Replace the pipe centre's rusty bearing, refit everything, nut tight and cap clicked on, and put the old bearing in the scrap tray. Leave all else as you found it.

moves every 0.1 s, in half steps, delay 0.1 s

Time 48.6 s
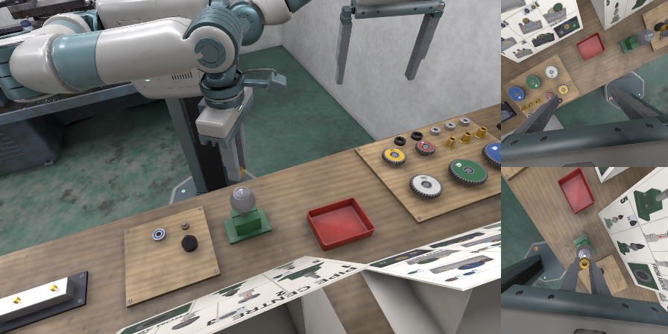C547 R486605344500600500467500406024e402548360 L557579379500600500400500502128e584523458

R448532455500532500500
R432546440501542499500
R421560431501548499500
R417572427501552499500
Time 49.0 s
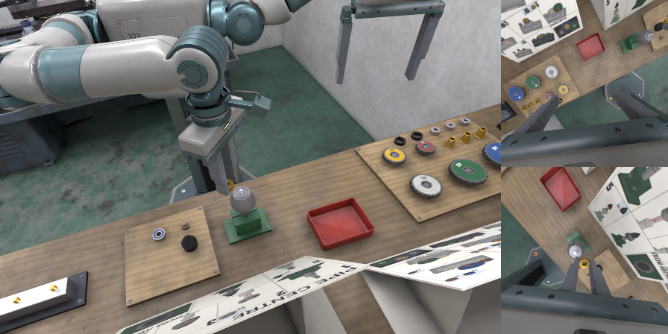C547 R479610337500600500452500412024e397550358 L557579379500600500400500502128e584523458

R423584430500552500500
R427596434499552501500
R436606442499552501500
R443616449499552501500
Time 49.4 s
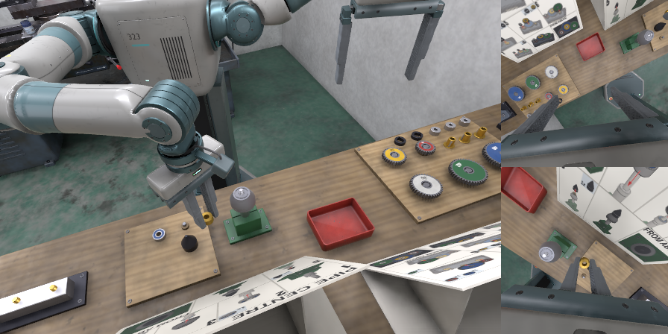C547 R468622327501600500432501426024e387558354 L557579379500600500400500502128e584524459

R452620460500552500500
R463618469500552500500
R477604481500550500500
R486586491500548500500
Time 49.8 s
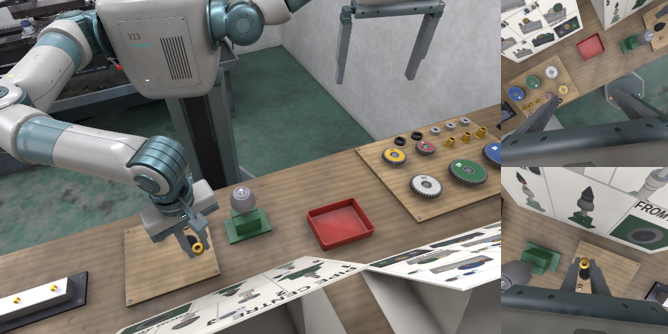C547 R461640320500600500415500448024e382568353 L557579379500600500400500502128e584524459

R494562500500536500500
R497544503
R498526504
hold
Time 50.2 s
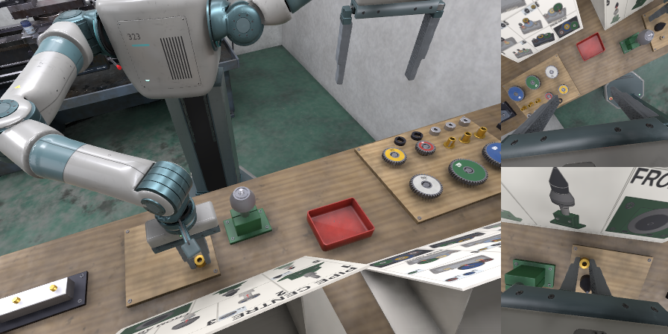C547 R459652319500600501405500468024e381575353 L557579379500600500400500502128e584524459

hold
hold
R499502501500500500517
R498500504
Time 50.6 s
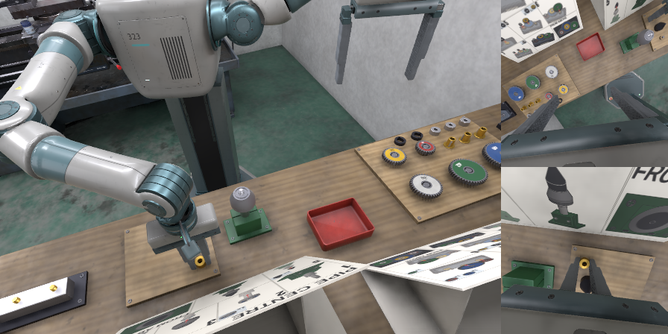C547 R459653319500600500405500468024e381576353 L557579379500600500400500502128e584524459

hold
R498496504
R497492503
R497476503
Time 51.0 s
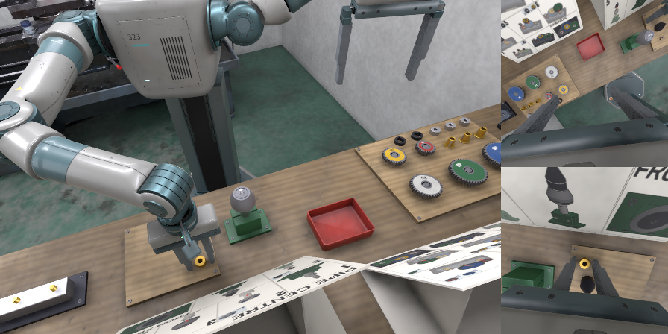C547 R459653319500600500405500468041e381576353 L557579379500600500400500502128e584524459

R497454503
R501422504499500499500
R504394507497500500538
R511376515
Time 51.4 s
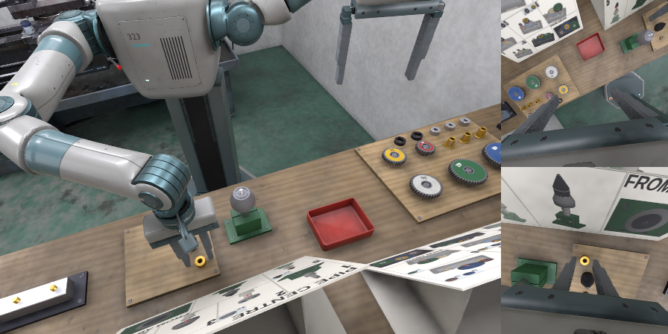C547 R460646319500600500405500468046e381573352 L557579379500600500400500502128e584524459

R520368525
R534370540
R544376552
R559392565
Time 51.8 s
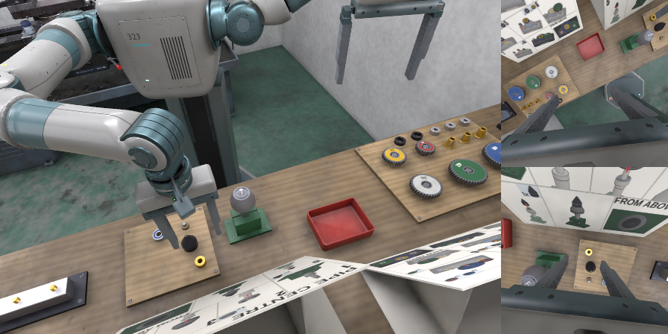C547 R463627323500600499405500468079e382562353 L557579379500600500400500502128e584524459

R570410574
R580436584
R585458587
R580480582
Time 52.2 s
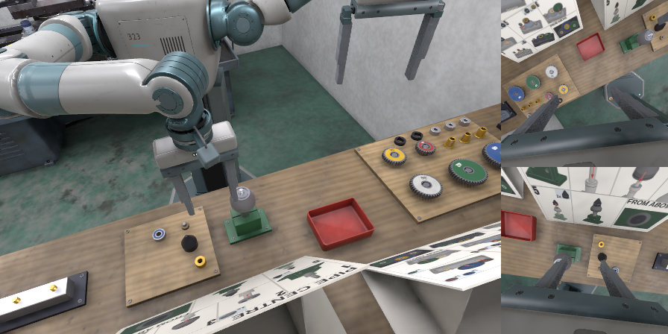C547 R474614333500600499405500468079e390553356 L557579379500600500400500502128e584524459

R568496568
R546512547
R526524528
R509524513
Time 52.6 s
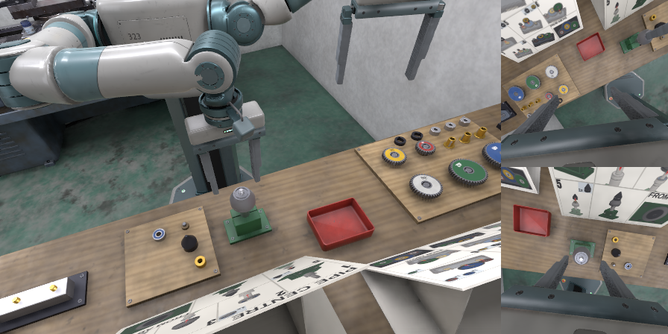C547 R484613343500600499405499468079e400551359 L557579379500600500400500502128e584523458

R501516507
hold
hold
hold
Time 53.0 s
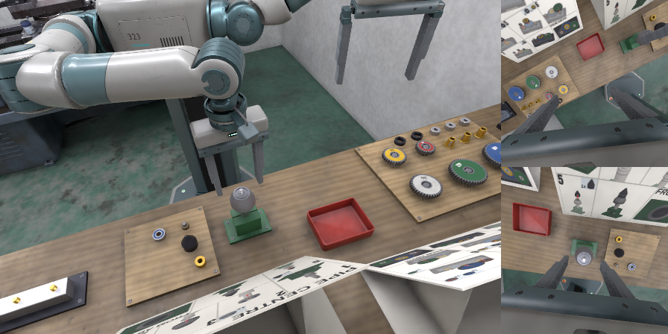C547 R485616344500600499405500468079e401553359 L557579379500600500400500502128e584523458

R499498501
hold
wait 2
R497516503
R500534503501500499500
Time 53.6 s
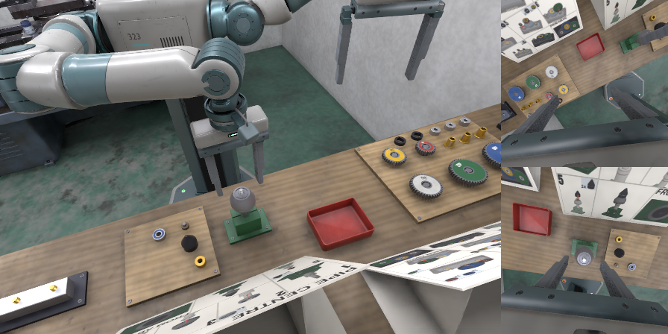C547 R485616344500600499405500468079e401553359 L557579379500600500400500502128e584523458

R500556503e504530496
R501566501
R500562500
R499552501
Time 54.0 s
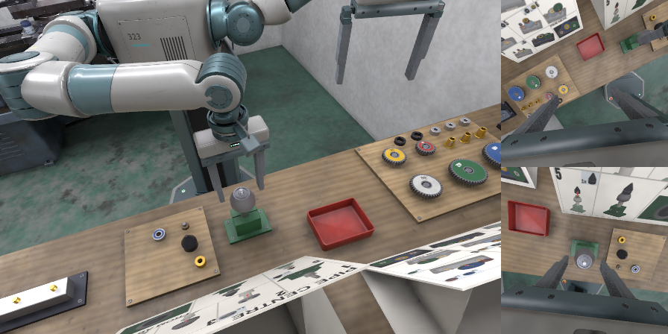C547 R486622344500600500405500468079e401557358 L557579379500600500400500502128e584524458

R497534503500500500500
hold
hold
R497500503500500500460
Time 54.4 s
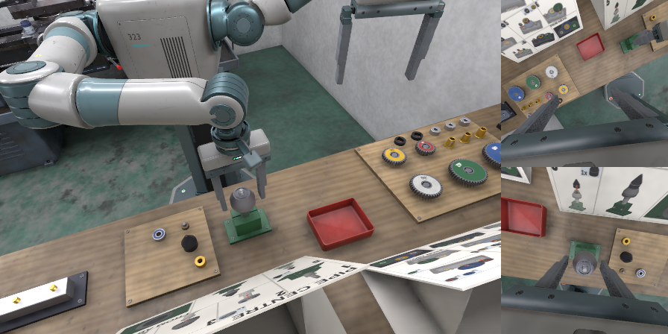C547 R486630344500600500405500468079e401560357 L557579379500600500400500502128e584524458

R497498503500500500460
R497498503500500500460
R498498504500500500490
R497496503500500500490
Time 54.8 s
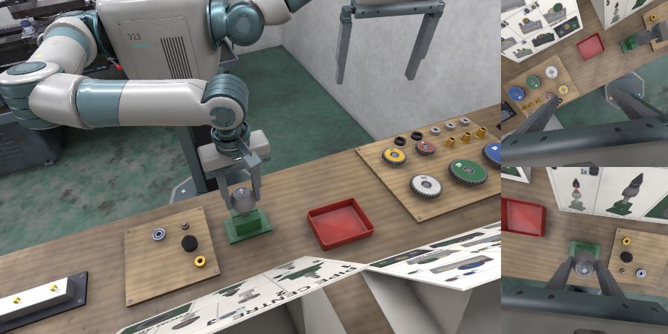C547 R486630344500600500405500468056e401560357 L557579379500600500400500502128e584524458

R497490503500500500490
R499482501
R497464500
R497446500
R499432501
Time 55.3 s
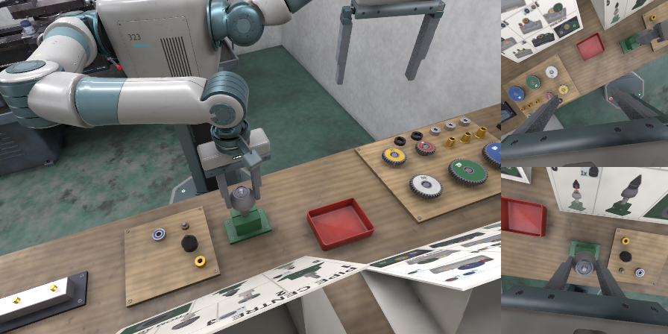C547 R486628344500600501405500468056e401560358 L557579379500600500400500502128e584524459

R499426501
R499430501
R498444504
hold
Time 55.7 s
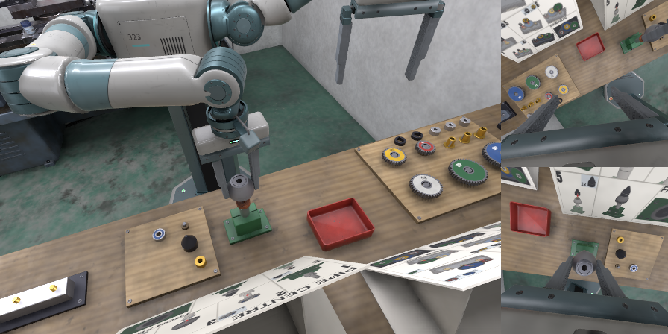C547 R486618344500600500405500468056e401554359 L557579379500600500400500502128e584524459

R497480506
hold
hold
hold
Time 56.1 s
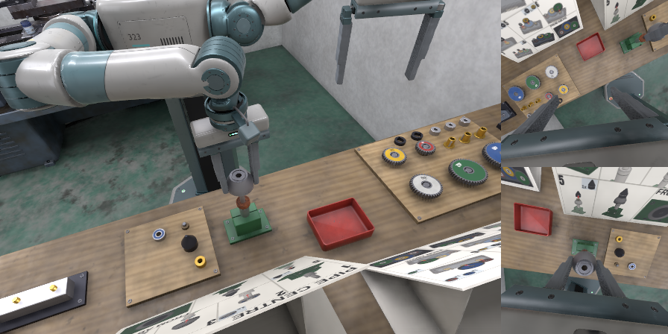C547 R486615344500600500405500468056e401552359 L557579379500600500400500502128e584524459

R490480498
R478468490
R450470472
R424484455
R401508442
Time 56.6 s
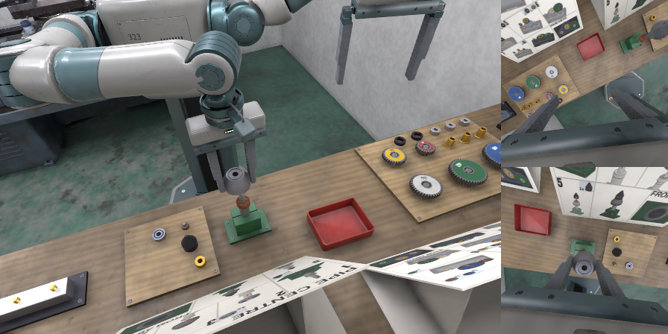C547 R483613342500600500405500468056e399550359 L557579379500600500400500502128e584524459

R388528434
R386548434
R388560434
R391570437
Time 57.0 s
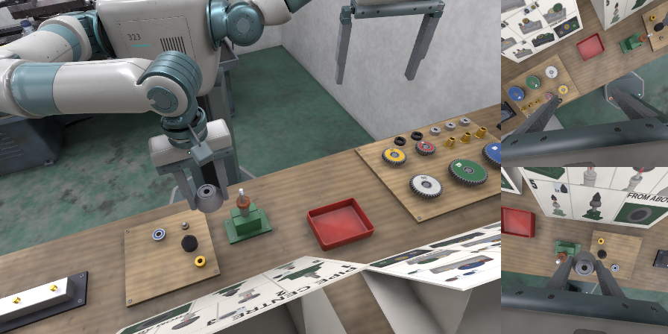C547 R468616333500600500405501468056e385553355 L557579379500600500400500502128e584524459

R393574436
R395582439
R399590440
R409600448
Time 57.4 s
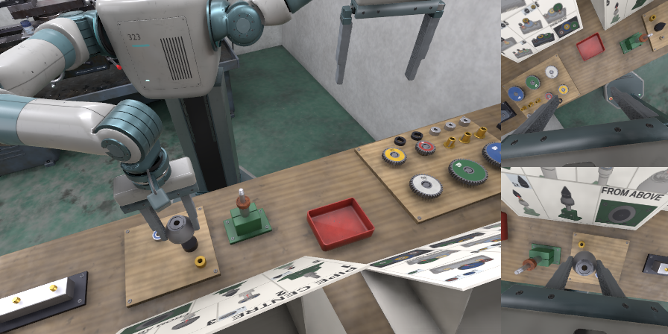C547 R452628322500600500405500468056e372561353 L557579379500600500400500502128e584524459

R423606454
R443600468
R463588480
R479566492
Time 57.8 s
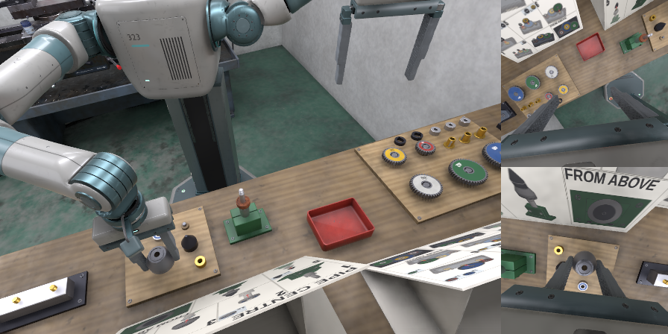C547 R440642315500600501405501468056e363571352 L557579379500600500400500502128e584524459

R490544498
R494524503
R496508501
hold
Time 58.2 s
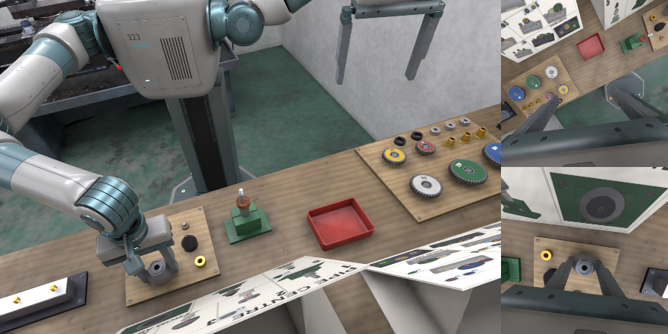C547 R437653313500600500405500468056e361576352 L557579379500600500400500502128e584524459

hold
R497500503499500499522 L478504493500498500500
L456510481500494500500
L421520467500490500500
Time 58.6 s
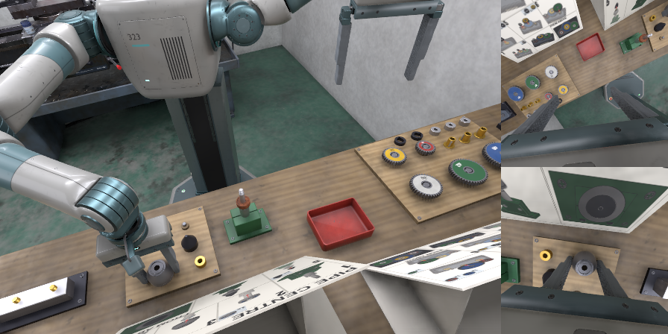C547 R437654313500600500405500468076e361577352 L556579379500600500400500501128e584524458

R497496503 L395528453499488499460
R497476503 L378536443499486499460
R498450504 L370540437499484501460
R497412503 L367544437499484501462
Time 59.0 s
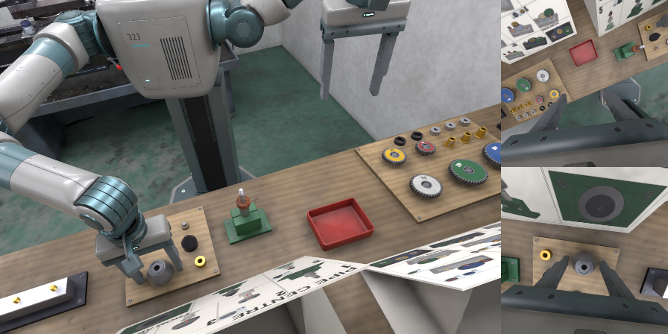C547 R437653313501600500405501468078e361576352 L541584371501600501400501495074e578514450

R494382503e503430500 L364548440499484501500
R489360502e498416504 L363550441497484503500e428454379
R483352502 L363550441497484503500e441486370
R479356500 L364554440497484503500e457520361
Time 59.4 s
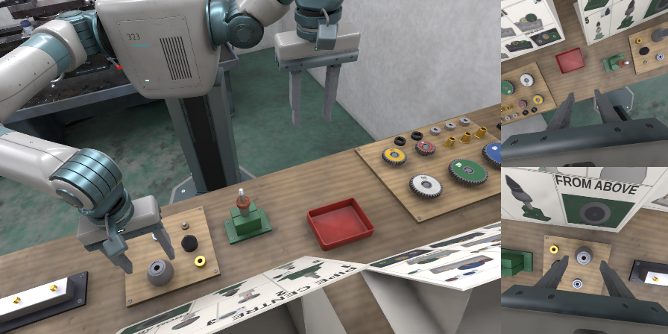C547 R436636313501600500405501468078e360567352 L521591362502600501401502486050e566503433

R477364499 L365558439497484503500e461542354
R482386498 L370562437497484503500e462556351
R486412499 L372568440498484504500e460568352
R491444502 L381572446498484504500e454566363
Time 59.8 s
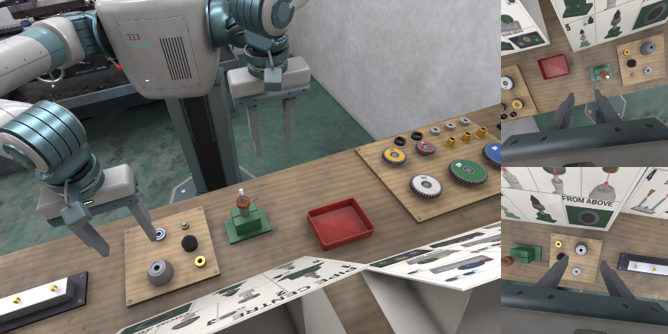C547 R433616313501600500405501468078e358555354 L502600352502600500402502478050e559506412

L396576454498484504500e453564380
L425570468497486503500e467562408
R497494503 L456562481499490501500e485554436
R497496503499500501500 L479542492499494501500
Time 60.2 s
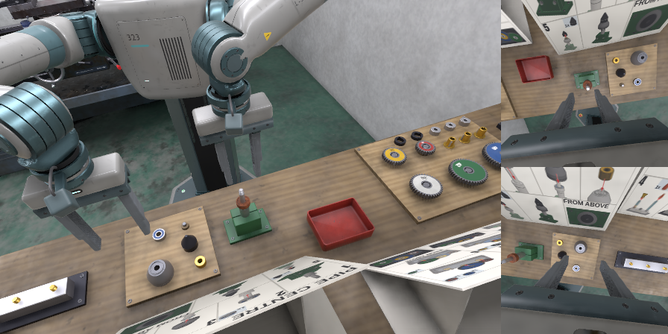C547 R432611313501600500405501468078e358551355 L487611345501600501405501470050e552515393

L492524497
hold
hold
hold
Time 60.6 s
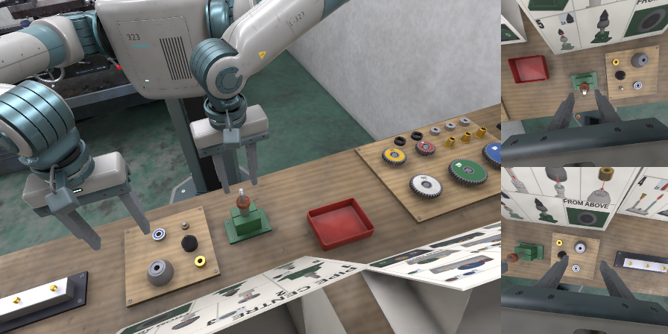C547 R432611313500600499405500468078e358551355 L485616344500600500405500469050e551519389

hold
hold
R500498503
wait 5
L497498506
L497496506
hold
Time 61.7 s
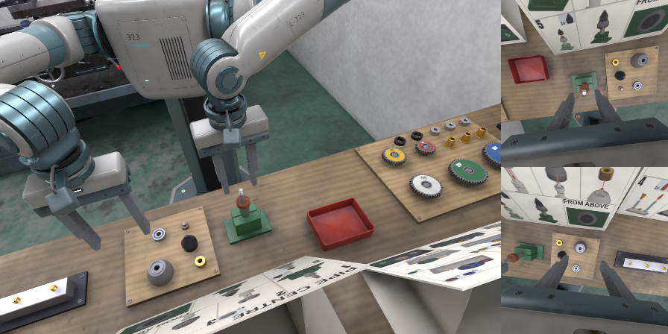C547 R433611313500600499405500468078e358551355 L485616344500600500405500469050e552519389

hold
hold
L497498503
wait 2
L499518501
L499538499
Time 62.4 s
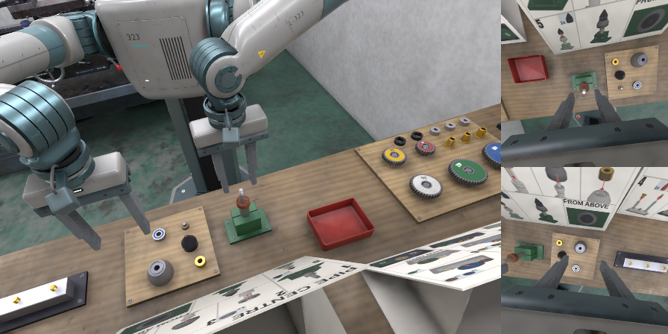C547 R433611313500600499405500468078e358551355 L485616344500600500405500469050e552519389

L501562499
L501574499
L500572500
L499558501499500501500
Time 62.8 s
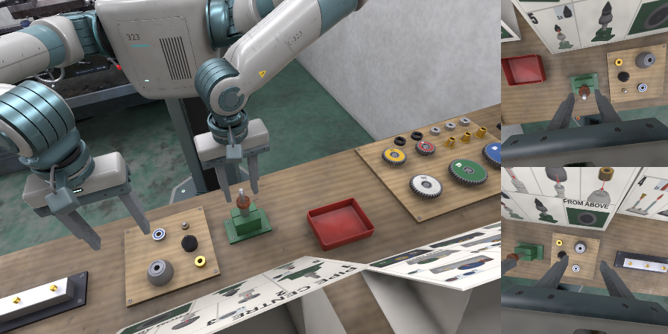C547 R433611313500600499405500468078e358551355 L485625344500600500405500469050e551522386

L500538503
hold
hold
L497500503500500500460
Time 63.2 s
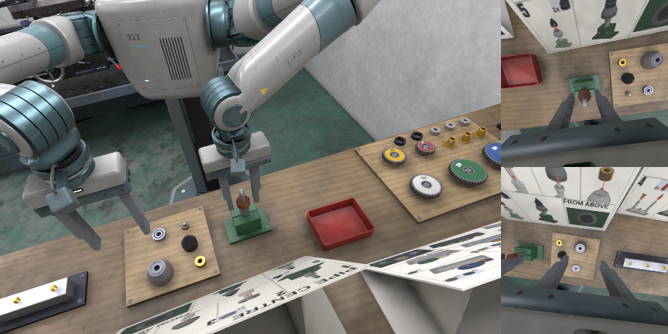C547 R433611313500600499405500468078e358551355 L486631344500600500405500469050e551525383

L497498503500500500460
L497498503500500500460
L497498503500500500490
L499496501500500500490
L499490501500500500490
L499480501e501502501
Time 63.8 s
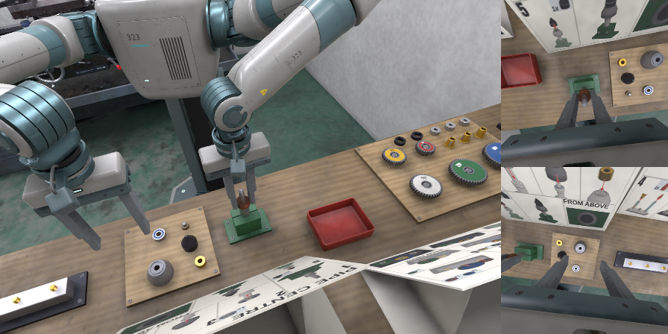C547 R433611313500600499405500468078e358551355 L486631344500600500405500469030e551525383

L497464500e504494507
L497448500e504486513
L497432500e502478517
L497424500e502472520
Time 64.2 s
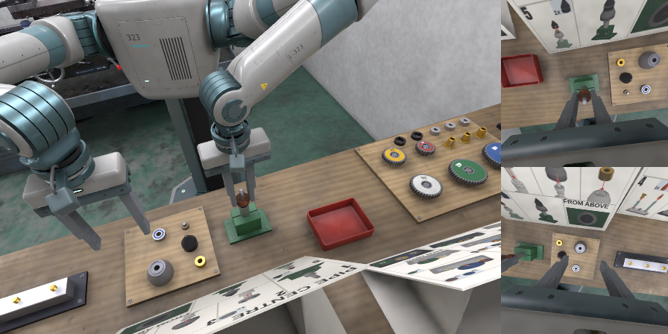C547 R433611313500600499405500468078e358551355 L486628344500600500405500469030e551524385

L497430500e501476518
L496446501
L498468504
L498482504
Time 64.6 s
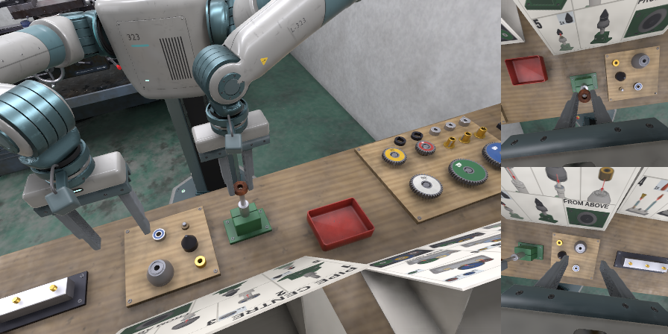C547 R433611313500600499405500468078e358551355 L485617344500600500405500469030e552520388

hold
hold
hold
hold
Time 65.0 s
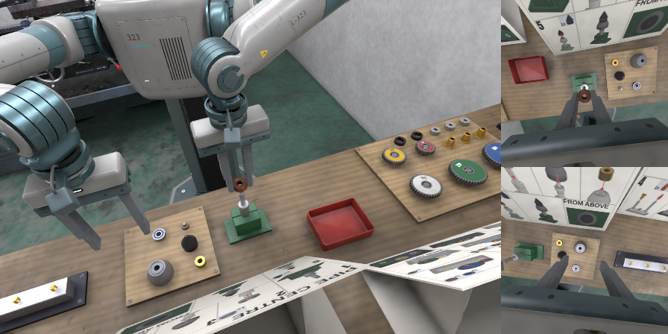C547 R433611313500600499405500468078e358551355 L485615344500600500405500469030e552519389

R495516518 L518490502
R494536535501500499472 L541484503
R493568561 L579488501
R494592579 L609500501499500499500
R490610590 L633516498e584552556
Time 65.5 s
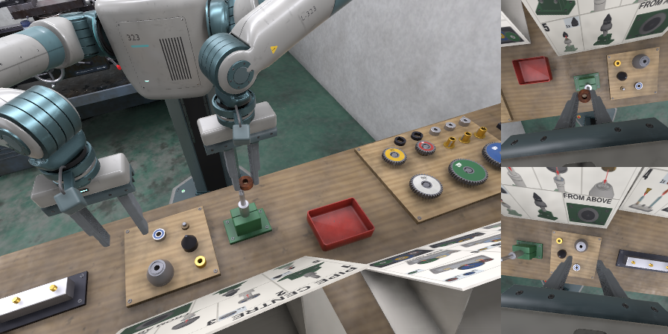C547 R432614315500600499405500468060e356553355 L489614344500600500405500469030e556520392

R487618593 L646530494499502499500
R486618591 L649544494
R486614586503498500500 L647554495
R491596568 L642566498500502497500
